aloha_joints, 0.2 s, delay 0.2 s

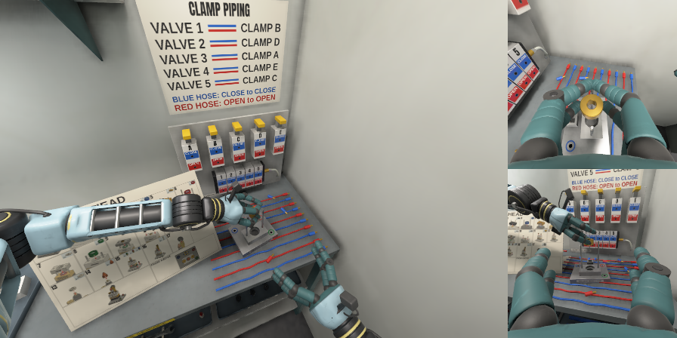R joints -38 37 -22 134 12 10 90, 357 -65 1011, 77 64 7, 64 -77 0, 112, tips 19 -66 131, 19 66 131, -19 66 131, -19 -66 131. L joints 70 62 -91 123 -138 23 -56, 501 67 1020, 56 -66 -50, -76 -65 0, 0, tips 19 5 130, 19 -5 130, -19 -23 131, -19 21 130. Torso joints 759. Base. Camera 137 14 1472, 77 12 -62, 16 -99 0
[1.218, 1.079, -1.583, 2.140, -2.404, 0.401, -0.974, 0.00, 0.019, 0.005, 0.130, 0.019, -0.005, 0.130, -0.019, -0.023, 0.131, -0.019, 0.021, 0.130, -0.662, 0.651, -0.387, 2.344, 0.208, 0.167, 1.576, 1.00, 0.019, -0.066, 0.131, 0.019, 0.066, 0.131, -0.019, 0.066, 0.131, -0.019, -0.066, 0.131, 0.759, 0.000, 0.000, 0.000]

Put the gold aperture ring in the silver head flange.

[1.176, 1.067, -1.578, 2.118, -2.449, 0.383, -0.962, 0.00, 0.019, -0.014, 0.119, 0.019, 0.023, 0.111, -0.019, 0.008, 0.117, -0.019, -0.009, 0.116, -0.663, 0.651, -0.387, 2.344, 0.208, 0.167, 1.576, 1.00, 0.019, -0.066, 0.131, 0.019, 0.066, 0.131, -0.019, 0.066, 0.131, -0.019, -0.066, 0.131, 0.759, 0.000, 0.000, 0.000]
